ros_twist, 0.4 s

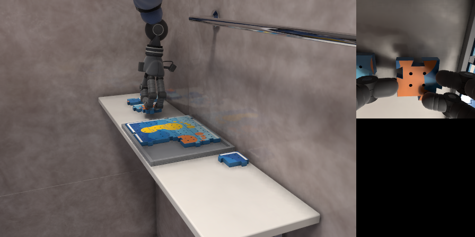R 749 54 37, -14 -5 -99, 0 -100 5, 38, tips 0 -34 159, 15 35 161, -15 19 157. Base. Camera 393 -1073 403, 36 87 -33, 92 -38 0

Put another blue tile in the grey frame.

twist: {linear: {x: -0.010, y: -0.048, z: 0.028}, angular: {x: -0.01, y: 0.01, z: -0.61}}
gripper: {position: 0.022}
thumb: {thumb_x: 0.000, thumb_y: 0.001, thumb_z: 0.003}
index: {index_x: 0.000, index_y: -0.004, index_z: 0.000}
middle: {middle_x: 0.000, middle_y: 0.000, middle_z: 0.000}
cmd_vel: {linear: {x: 0.000, y: 0.000}, angular: {z: -0.002}}
